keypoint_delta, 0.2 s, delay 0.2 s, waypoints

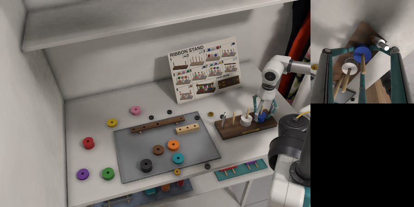R 469 1079 973, 0 100 0, 35 0 -94, 49, tips 0 -31 199, 28 15 199, -26 16 199. Base. Camera 1133, -5 70 71, 100 7 0

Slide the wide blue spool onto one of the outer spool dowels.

R500508499497499506500499495t500498500i502502500m496502500 B500500500
